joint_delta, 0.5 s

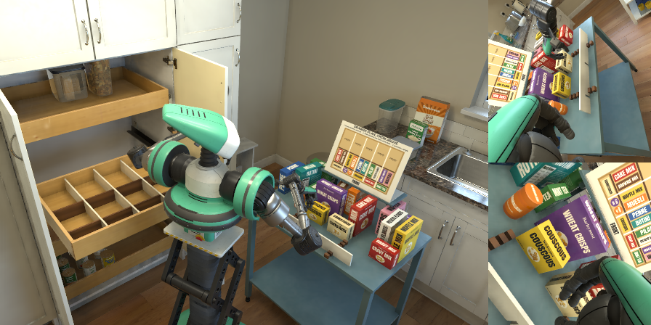R joints 20 40 -29 116 7 -92 33, 469 -272 985, -4 -34 -94, 99 -11 0, 19, tips 15 30 124, 24 64 126, 7 64 125, -10 40 66, -21 39 59. L joints 37 62 -25 126 89 -77 -35, 391 172 1135, 21 4 -98, -18 98 1, 13, tips 15 -27 124, 15 -66 125, 7 -43 74, -10 -40 66, -21 -39 60. Torso joints 379. Base. Camera -1082 -749 2153, 76 41 -50, 50 -87 4

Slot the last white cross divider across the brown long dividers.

R467461483399414532598499t500500500i500500500m500500500r500500500l500500500 L500500500500500500500499t500500500i500500500m500500500l500500500 B500500500
